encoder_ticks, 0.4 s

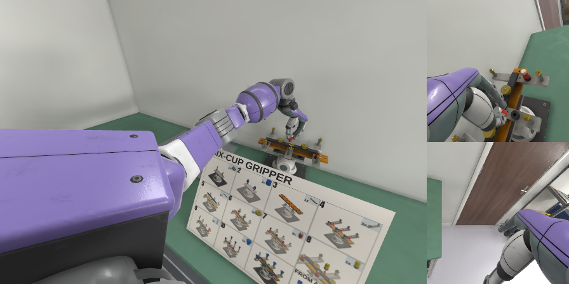R joints 45 110 21 99 103 -92 23, 381 -438 475, 0 0 -100, 98 -18 0, 96, tips 15 -12 123, 21 106 124, 4 106 125, -13 107 122. L joints 102 45 -46 51 69 -73 -16, 670 405 219, -1 1 -100, -98 22 1, 7, tips 15 -35 124, 24 -56 125, 6 -58 125, -10 -43 56. Torso joints 431. Base. Head 63 32. Camera 127 80 516, 39 76 -52, 89 -45 0
2565,3299,2286,3170,3223,1007,2311,96,15,-12,123,21,106,124,4,106,125,-13,107,122,3206,2561,1529,2624,2831,1212,1863,7,15,-35,124,24,-56,125,6,-58,125,-10,-43,56,431,0,0,2048,2766,2407

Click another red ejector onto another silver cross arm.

2565,3299,2285,3169,3223,1006,2311,96,15,-12,123,21,106,124,4,106,125,-13,107,122,3178,2548,1531,2622,2833,1238,1852,0,17,-47,120,22,-49,123,6,-52,122,-10,-42,57,431,0,0,2048,2764,2407
